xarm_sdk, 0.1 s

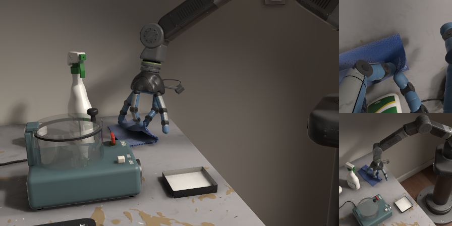R 580 293 784, 4 25 -97, 17 95 26, 2, tips 0 -11 144, 89 0 145, -1 7 143, -89 0 145. Camera -48 1204 1145, 49 -83 -29, -86 -50 -1
arm.set_servo_cartesian([580.3, 292.6, 783.6, 165.0, -0.1, 169.9])
arm.set_gripper_position(11)
arm.move_thumb(0.0, -10.6, 144.5)
arm.move_index(89.4, 0.0, 145.5)
arm.move_middle(-0.8, 7.4, 142.6)
arm.move_ring(-89.4, 0.0, 145.5)

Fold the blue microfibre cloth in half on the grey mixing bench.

arm.set_servo_cartesian([581.9, 303.2, 761.2, 165.0, -0.1, 168.9])
arm.set_gripper_position(0)
arm.move_thumb(0.0, -2.1, 139.6)
arm.move_index(90.1, 0.0, 145.1)
arm.move_middle(-0.4, -1.9, 137.2)
arm.move_ring(-90.1, 0.0, 145.0)
